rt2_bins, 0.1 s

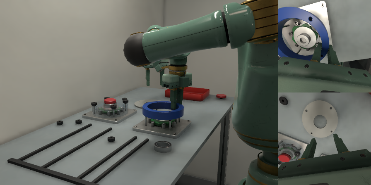R 529 -177 932, 0 0 -100, -77 -64 0, 52. L 362 -7 893, 0 1 -100, -43 -90 -1, 18. Base. Camera 5 981 1195, 45 -86 -24, -89 -46 0

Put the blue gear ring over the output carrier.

0 128 128 128 128 128 128 135 128 129 127 128 128 128 255 128 128 128
